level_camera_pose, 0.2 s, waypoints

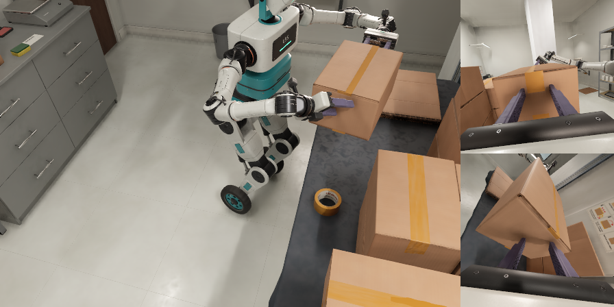R 328 831 1005, 79 44 43, 60 -72 -35, 63. L 503 827 1312, -50 0 -87, -87 0 50, 64. Base. Camera 1248, -4 71 70, 100 6 0
R582708501579544543560428465063 L626707578450500413413500550064 B500500500

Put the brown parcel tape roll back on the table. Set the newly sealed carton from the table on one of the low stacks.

R584695505578543546560428466064 L624695576450500413413500550064
